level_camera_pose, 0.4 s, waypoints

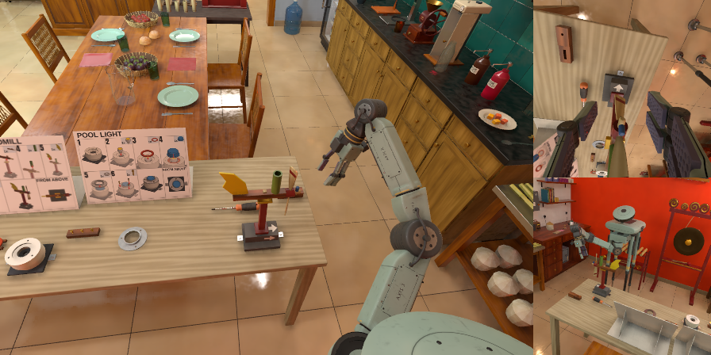R 245 691 675, -32 94 -11, 32 0 -95, 60. Base. Camera 1020, 5 73 68, 100 -7 0
R561673419468594489532500405060 B500500500

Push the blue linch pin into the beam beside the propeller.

done
